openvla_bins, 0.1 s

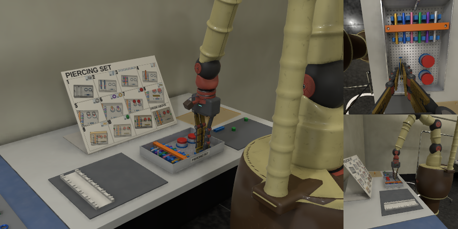R 111 103 1284, -2 93 38, -67 -29 68, 10. Base. Camera 605, 2 -93 -37

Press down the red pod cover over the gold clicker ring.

127 121 125 128 128 128 19 128 128 128
